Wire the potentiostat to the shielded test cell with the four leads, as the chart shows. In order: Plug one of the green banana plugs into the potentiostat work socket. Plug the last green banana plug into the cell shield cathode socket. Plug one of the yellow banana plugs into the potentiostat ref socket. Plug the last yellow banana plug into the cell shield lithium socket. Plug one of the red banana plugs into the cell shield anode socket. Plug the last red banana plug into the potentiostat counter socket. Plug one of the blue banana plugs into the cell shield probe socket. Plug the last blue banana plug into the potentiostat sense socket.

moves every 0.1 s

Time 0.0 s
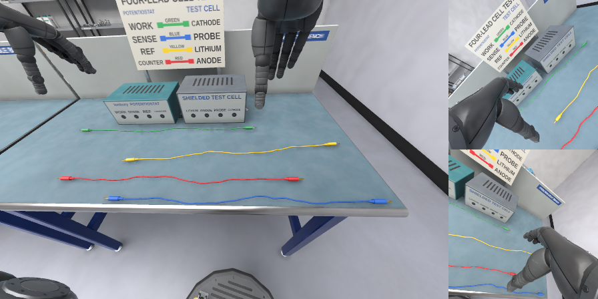C546 R518529318499600501527499596096t515488623i521606624m504606625r487607622l472604602e583504269 L411529340502600500475501403096t515512623i521394624m504394625r487393622l472396602e373525261 E516537

R501499499 L501499499
B500504504
B498514513
B496527525
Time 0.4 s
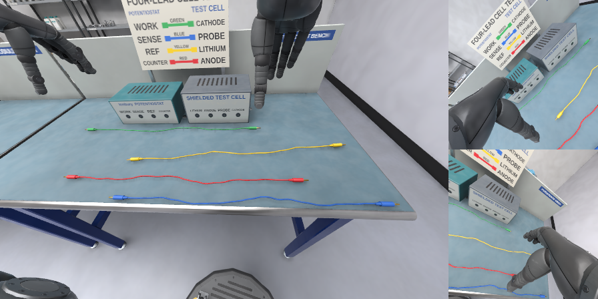C546 R517529318498600501527500596096t515488623i521606624m504606625r487607622l472604602e583504269 L410529340501600500475500403096t515512623i521394624m504394625r487393622l472396602e373525262 E516537

L494500498 B494538536
B493545543
B492547545
B493545543
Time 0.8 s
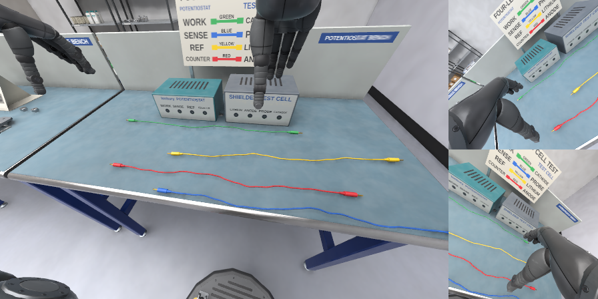C546 R517529318499600501527500596096t515488623i521606624m504606625r487607622l472604602e587504267 L410530340502600500475500403096t515512623i521394624m504394625r487393622l472396602e378526262 E516537

B494540537
B495530528
B497517516
hold
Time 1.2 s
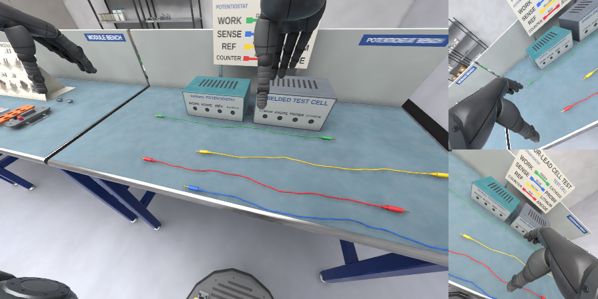C546 R519528318500600501527499596096t515488623i521606624m504606625r487607622l472604602e586504269 L412529340502600500475501403096t515512623i521394624m504394625r487393622l472396602e376525261 E516537

hold
hold
hold
hold
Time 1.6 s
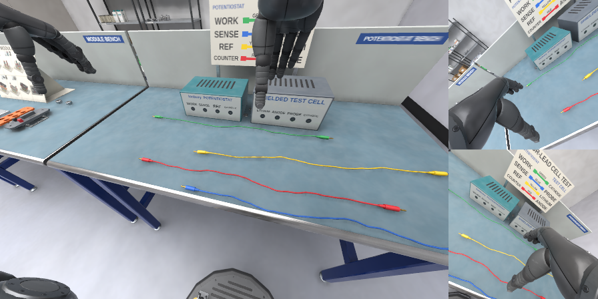C546 R518529318499600501527500596096t515488623i521606624m504606625r487607622l472604602e583504269 L410529340502600500475500403096t515512623i521394624m504394625r487393622l472396602e373525261 E516537

hold
hold
hold
hold
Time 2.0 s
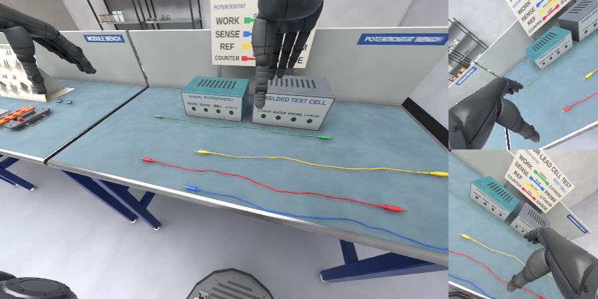C546 R518529318499600501527500596096t515488623i521606624m504606625r487607622l472604602e583504269 L411529340502600500475500403096t515512623i521394624m504394625r487393622l472396602e373525261 E516537

L501499499
L500498499
R500494498e498496499 L500494498e500495497
R500486496501500500500e497489497 L500485496501500500500e499484493
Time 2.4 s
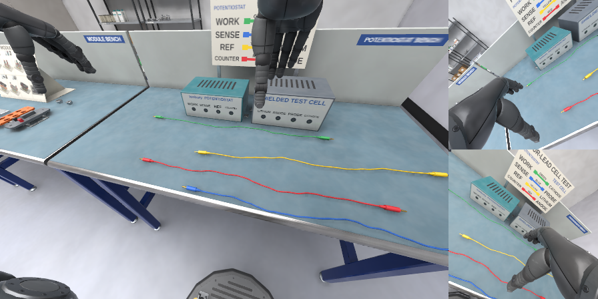C546 R518528318499600501527499596096t515488623i521606624m504606625r487607622l472604602e583505270 L411529340502600500475500403096t515512623i521394624m504394625r487393622l472396602e374525261 E516537

R501477495e496481495 L501477495e499473490
R501472496e495477494 L501471496e501465490
R501471498e494477494 L501471498e503464492
R501476500e495479495 L501475500e502469493
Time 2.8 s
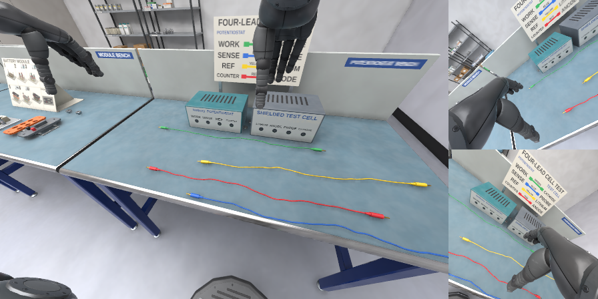C543 R519528324499600502528499596096t515488623i521606624m504606625r487607622l472604602e584507273 L412528346502600501475501403096t515512623i521394624m504394625r487393622l472396602e376523263 E516537

R501480501e496480496 L501480500e500474494
R501481501e497480496 L501480501e500475495
R501480500e497480496 L501479500e501473496
R501480500e497480496 L501479500e501474496
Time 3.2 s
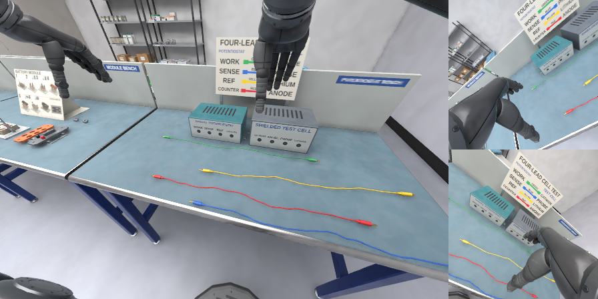C541 R521530329499600501528499596096t515488623i521606624m504606625r487607622l472604602e584509276 L414530351502600501475501403096t515512623i521394624m504394625r487393622l472396602e378521266 E516537

R502482500e497482497 L502482500500500500500e500477497
R502487501e499484499 L502487501e499480498
R502495501499500500500e499491501
L501499501
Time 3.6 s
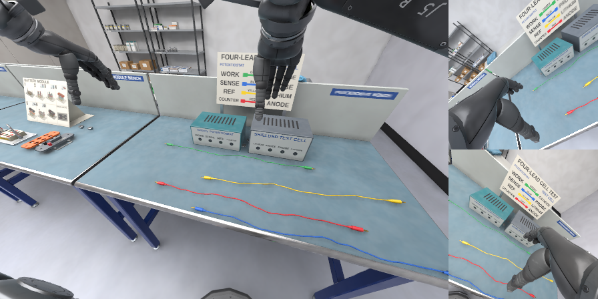C540 R522534332499600501528500596096t515488623i521606624m504606625r487607622l472604602e585510278 L415534355502600500475501403096t515512623i521394624m504394625r487393622l472396602e379520268 E516537

hold
L501498500500500500500
hold
hold
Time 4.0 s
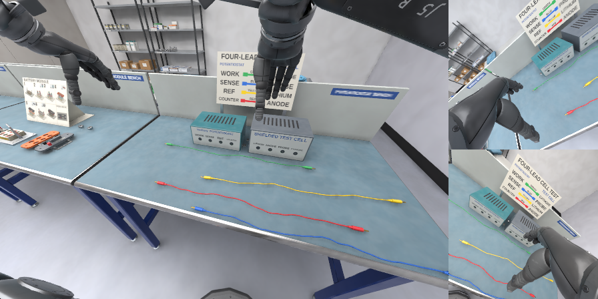C540 R522533332499600500528500596096t515488623i521606624m504606625r487607622l472604602e585510278 L415534355502600500475501403096t515512623i521394624m504394625r487393622l472396602e379520268 E516537

L501498498 E492502
E471506
E448511
E438513
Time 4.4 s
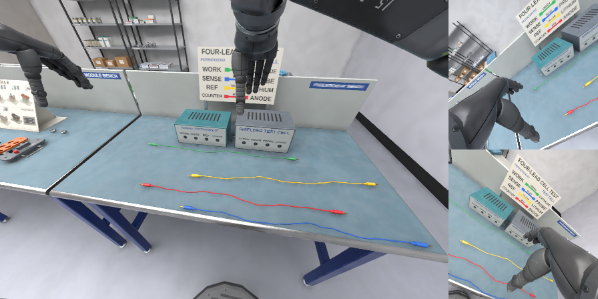C541 R508533334499600500514500599096t515488623i521606624m504606625r487607622l472604602e578509289 L399533342502600501488501401096t515512623i521394624m504394625r487393622l472396602e375519251 E508538

E450511
R501499499
hold
hold
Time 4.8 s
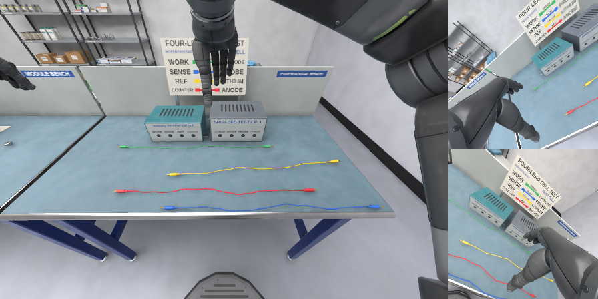C543 R494532334499600500501500600096t515488623i521606624m504606625r487607622l472604602e569509299 L384533327502600501502501400096t515512623i521394624m504394625r487393622l472396602e373519234 E500540

hold
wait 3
Lm500503500
Li498500500m500520498r500513502l500503502
Li496500500m500547483r501546492l502524507
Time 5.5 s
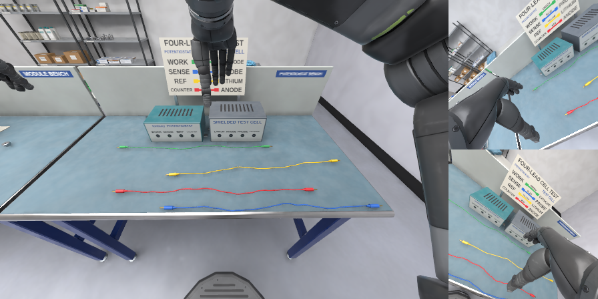C543 R493532334499600500501500600096t515488623i521606624m504606625r487607622l472604602e569509299 L384533327502600501502501400096t515512623i520394624m504408624r488402623l472398604e373519234 E500540

Li495500500m502555459r502561468l506556494
Lm502538455r502548450l507560465
Li498500500m502514469r502520459l504536454
Ll501508468
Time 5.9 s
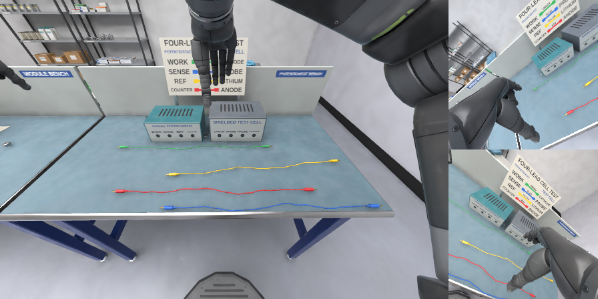C543 R493532334499600500501500600096t515488623i521606624m504606625r487607622l472604602e569509299 L384532327502600501502501400071t515512623i516395624m506456577r490460573l478462568e373519234 E500540

Lm500500496l500499486
Lr500500495
Rm500497500 Lm500500499r500499495
Ri498500500m500480498r500487501l500497502 Lr500500498
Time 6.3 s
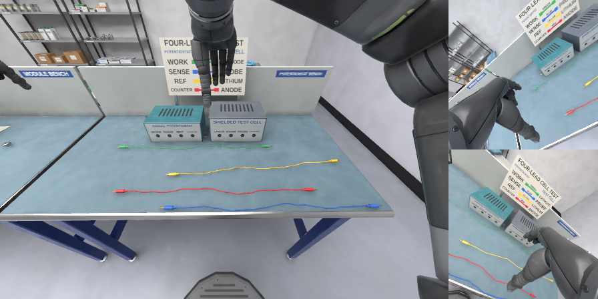C543 R493532334499600500501500600096t515488623i521606624m504604625r487606622l472604602e569509299 L384532327502600501502501400072t515512623i515394624m506456574r490460567l478461560e373519234 E500540

Ri496500500m500453483r500460494l502476507 Lr500500499
Ri495500500m502445459r502440468l506444494
Rm503462455r503451451l507440465
Ri498500500m502486469r503477455l504464454
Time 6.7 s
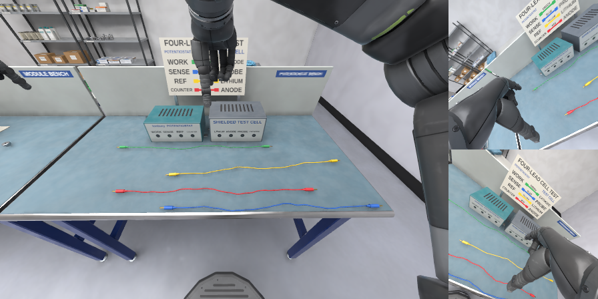C543 R493532334499600500501500600071t515488623i516604624m506544582r490541582l479540583e569509299 L384532327502600501502501400072t515512623i515394624m506456574r490460567l479461560e373519234 E500540

Rl501493468
Rm500500496r500500492l500501486
Rr500500497
R501500499500500501500
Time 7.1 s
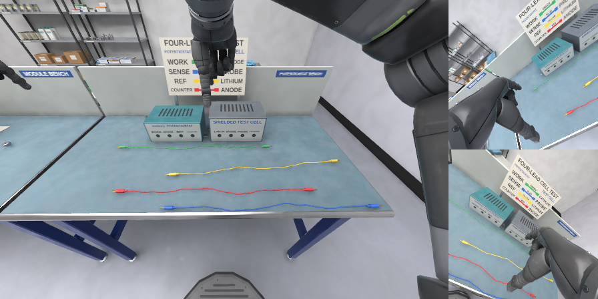C543 R493532334499600500501500600072t515488623i515606624m506544575r490540567l478539561e569509299 L384532327502600501502501400072t515512623i515394624m506456574r490460567l479461560e373519234 E500540

R499501499499500502500
R495502498497499504500
R491504496495498507500e500504502
R487506494494497511500e503504502
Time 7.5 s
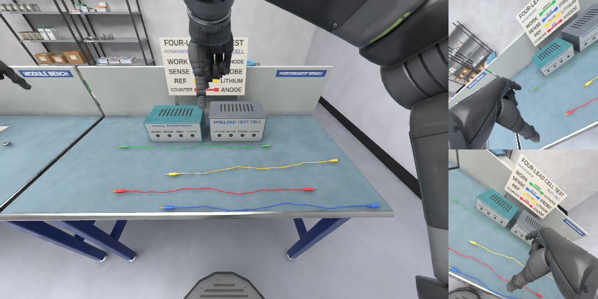C543 R490533333492600495499505600072t515488623i515606624m506544575r490540566l478539560e569510300 L384532327502600501502501400072t515512623i515394624m506456574r490460567l479461560e373519234 E500540

R484507492492497514500e504507504
R480507489489498516500e503510506
R477506486486498519500e502512507
R474503484484498522500e506513506
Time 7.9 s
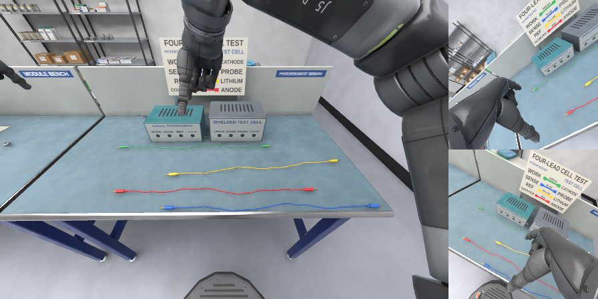C543 R479536328468592478492521597072t515488623i515606624m506544575r490540566l479539560e571514302 L384532327502600501502501400072t515512623i515394624m506456574r490460567l479461560e373519234 E500540

R473500482481499524500e506515507
R473494480478500526500e506518508
R473488479474501529500e508520508
R474481481471503531500e509520507
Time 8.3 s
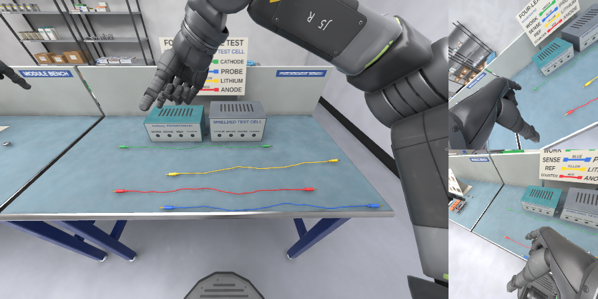C543 R466532318437561452479547586072t515488623i515606624m506544575r490540566l478539560e574521305 L384532327502600501502501400072t515512623i515394624m506456574r490460567l479461560e373519234 E500540

R478472484468505532500e509522507
R483464489464506533500e510525507
R489458496460507533500e508525507
R496453506456508533500e508525506
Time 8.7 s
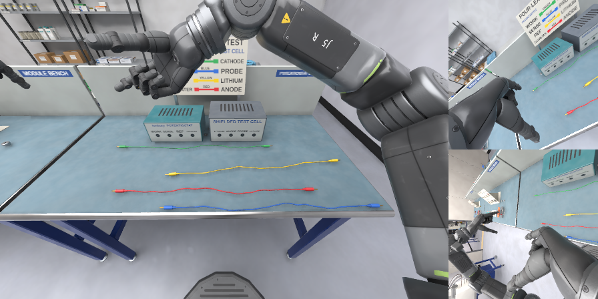C543 R458514314418496443458572556072t515488623i515606624m506544575r490540566l478539560e577530308 L384532327502600501502501400072t515512623i515394624m506456574r490460567l479461560e373519234 E500540

R504451517453509533500e510527505
R512454528450510532500e510529504
R520458539447510531500e509528503
R527467551443510531500e508526502
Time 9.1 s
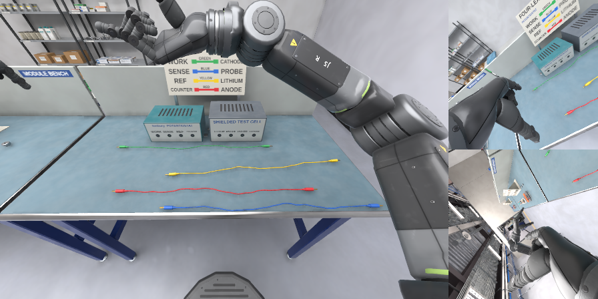C543 R464494330430431484429570509072t515488623i515606624m506544575r490540566l478539560e582541309 L384532327502600501502501400072t515512623i515394624m506456574r490460567l479461560e373519234 E500540

R532479558442509530500e507524501
R535493563441509529500
R535508563441508527500
R530521557441507526500
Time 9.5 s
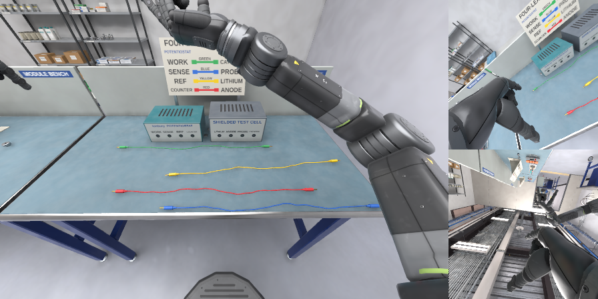C543 R478493359463427558407527474072t515488623i515606624m506544575r490540566l478539560e585550309 L384533327502600501502501400072t515512623i515394624m506456574r490460567l479461560e373519234 E500540

R523531548443506525500
R516540538445506523500
R513548529447507520500e495505502
R514554521450510518500e498502501
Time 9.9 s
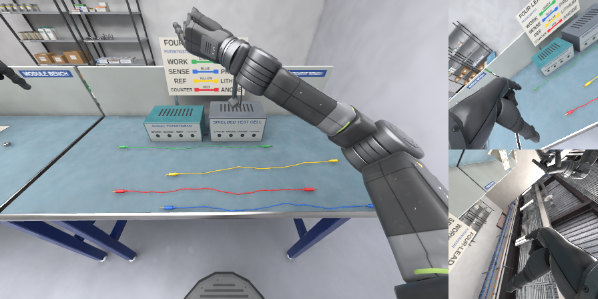C543 R486513376486484598404477483072t515488623i515606624m506544575r490540566l478539560e584554310 L384532327502600501502501400072t515512623i515394624m506456574r490460567l479461560e373519233 E500540

R520556516455513515500e500503500
R529556514460517512500e502503499
R541555514465522509500e506503498
R552552512470526507500e509504497
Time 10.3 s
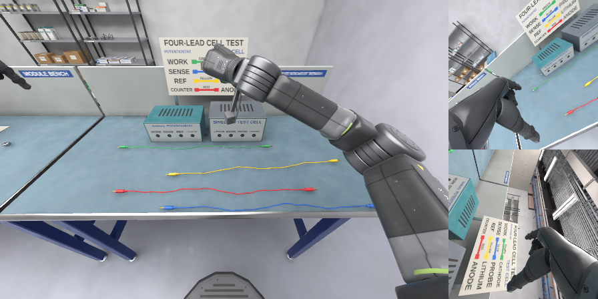C543 R500539382511539592411463526072t515488623i515606624m506544575r490540566l479539560e586556309 L384532327502600501502501400072t515512623i515394624m506456574r490460567l479461560e373518234 E500540

R558547509474527505500e513504495
R561542504478527503500e512503495
R560538499481527502500e511504495
R557534494483527501500e511504495
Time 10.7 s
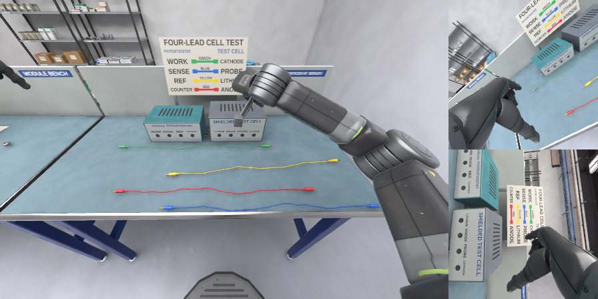C543 R526558383539565565432473568072t515488623i515606624m506544575r490540566l478539560e591558307 L384532327502600501502501400072t515512623i515394624m506456574r490460567l479461560e373519233 E500540

R552529490485525501500e510502495
R548526488487523501500e510502495
R543521486489521500500
R538518485490519499500
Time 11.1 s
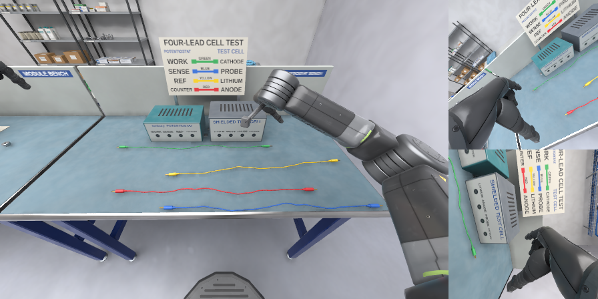C543 R546570376555575537458487590072t515488623i515606624m506544575r490540566l478539560e596559304 L384532327502600501502501400072t515512623i515394624m506456574r490460567l479461560e373519234 E500540

R532514485492517499500
R527511487493515500500
R522509488494512500500
R518506490496509499500
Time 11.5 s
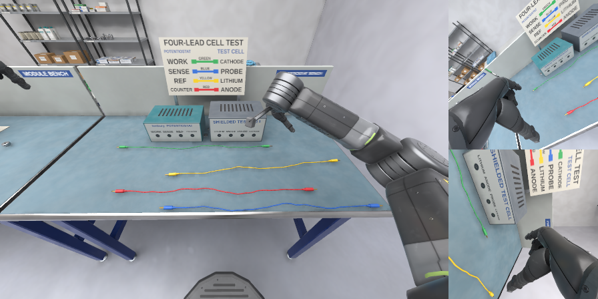C543 R557575371561578518477496597072t515488623i515606624m506544575r490540566l478539560e598561303 L384532327502600501502501400072t515512623i515394624m506456574r490460567l479461560e373519234 E500540

R513504492497507499500
R508502495
R504501497499502500500
hold
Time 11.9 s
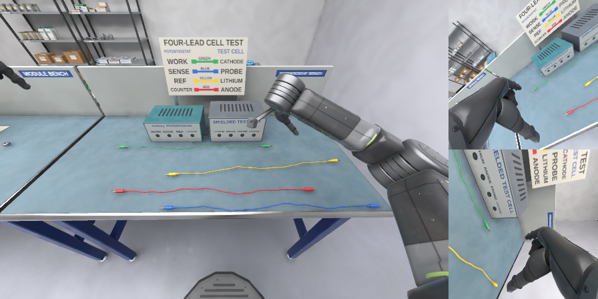C543 R559576369562577512482499598072t515488623i515606624m506544575r490540566l478539560e599561302 L384532327502600501502501400072t515512623i515394624m506456574r490460567l479461560e373519234 E500540

hold
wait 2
R501498499
R502498499
R502498499
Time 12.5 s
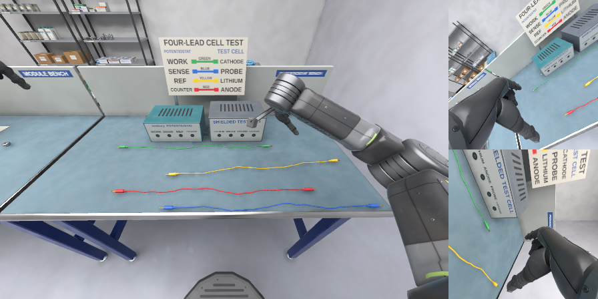C543 R560576369562577512482499598072t515488623i515606624m506544575r490540566l478539560e599561302 L384532327502600501502501400072t515512623i515394624m506456574r490460567l479461560e373519234 E500540

hold
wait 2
L500499499
L495502499500499500500
L488506498500497500500
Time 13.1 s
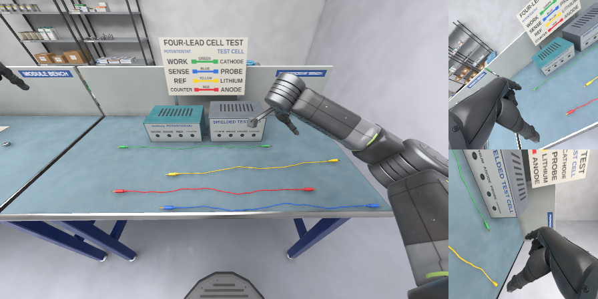C543 R560576369562577512482499598072t515488623i515606624m506544575r490540566l478539560e599561302 L382533327502600501503501400072t515512623i515394624m506456574r490460567l479461560e372519233 E500540

L480511496500494500500
L472516495500493501500e494514493
L467522495500492501500e493517492
L464528495499491501500e492522494
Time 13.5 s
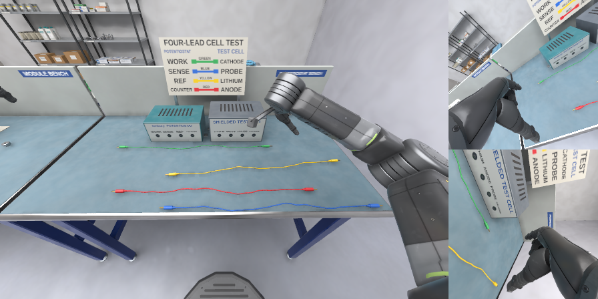C543 R559576369562577512482499598072t515488623i515606624m506544575r490540566l478539560e599561302 L369542325502600501514501401072t515512623i515394624m506456574r490460567l479461560e370526231 E500540

L462535496498490501500e491528496
L462542497498490502500e491531498
L465548500497491502500e492534501
L471554503496493503500
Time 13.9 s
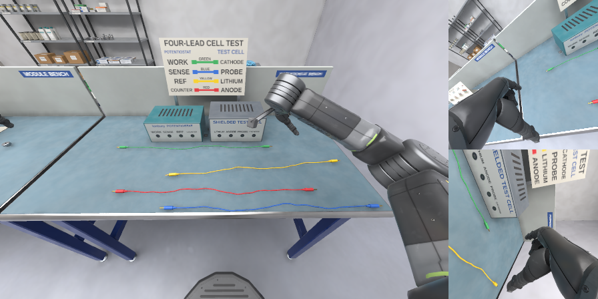C543 R560576369562577512482499598072t515488623i515606624m506544575r490540566l478539560e600561302 L354561325500600497527497404072t515512623i515394624m506456574r490460567l479461560e366539231 E500540

L478557507495494504500e495538510
L486556513495496505500e497537515
L495555518495499506500e499536521
L504553524494501508500e502533526
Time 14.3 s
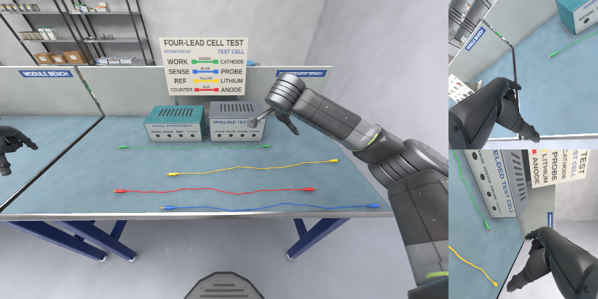C543 R560576369562577512482499598072t515488623i515606624m506544575r490540566l479539560e600561302 L348585331494599489531492405072t515512623i515394624m506456574r490460567l479461560e365555237 E500540

L512545530495503510500e505529531
L519538535496506511500e507524533
L524530538497507512500e510521536
L527520539499508514500e511513536
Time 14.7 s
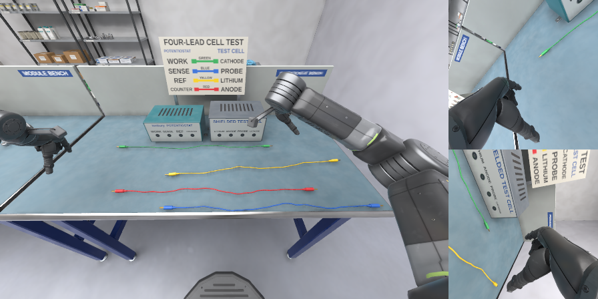C543 R560575369562577512482499598072t515488623i515606624m506544575r490540566l478539560e600561302 L355601345477596485525491404072t515512623i515394624m506456574r490460567l479461560e368565251 E500540

L530512539500509515500e513510536
L530504537501510516500e513505534
L530498535501509515500e514501532
L528492532502509515500e513497528
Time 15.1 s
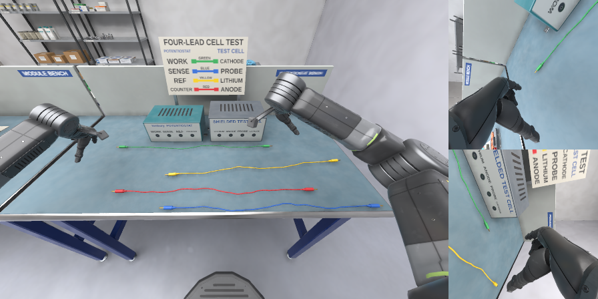C543 R560576368562577512482499598072t515488623i515606624m506544575r490540566l479539560e599561302 L366602362454588490513495401072t515512623i515394624m506456574r490460567l479461560e373568265 E500540

L526489529503508514500e513496526
L523488524503507512500e511496521
L519488519503506510500e509495517
L514490513502504508500e507496512
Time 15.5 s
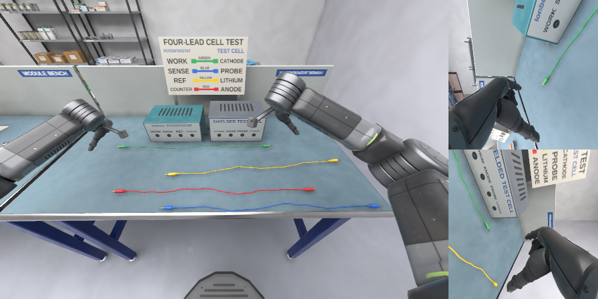C543 R559575368562577512482499598072t515488623i515606624m506544575r490540566l479539560e599561302 L374597372439580498504500400072t515512623i515394624m506456574r490460567l479461560e378565274 E500540

L510493508501503505500e505497508
L506496503
L502497500
hold
L501498499501500500500
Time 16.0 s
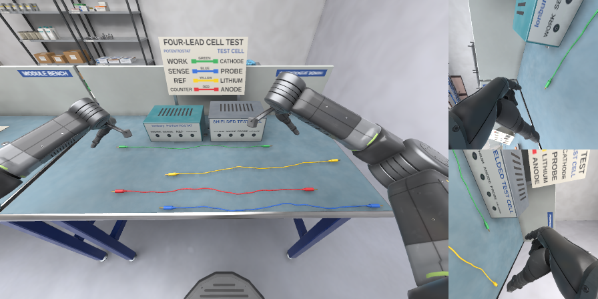C543 R559575368562577512482499598072t515488623i515606624m506544575r490540566l478539560e599561302 L376596374437578499502501400072t515512623i515394624m506456574r490460567l479461560e379565276 E500540

L501499499
R501500499t500503501i500498501 L501500499t500497501i500502501
R499506501t500508502i500492502 L500503501t500492502i500508502
R496512503500501499500t500511501i500488501 L500506504500500501500t500489501i500512501
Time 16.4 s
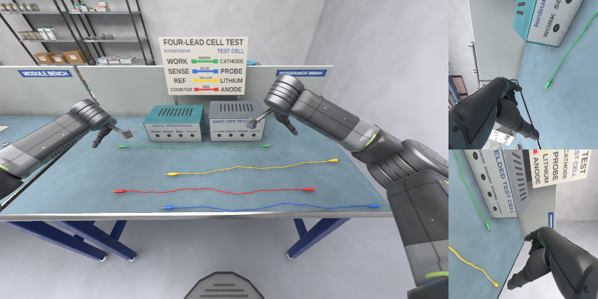C543 R559577369562577512482499598063t515493625i515598626m506544575r490540566l479539560e599561302 L376598374437578500502502400063t515507625i515402626m506456574r490460567l479461560e379565277 E500540

R495516505500502498500t500512500i500489500e492503504 L501508506t500488500i500511500
R495516506501502498500t500510500i500493499 L502508506500500501500t500490500i500507499
R496516505t500511500i500492500 L501508505t500489500i500508500
R497517504500501499500t500512500i500488500 L501507505500500501500t500488500i500512500
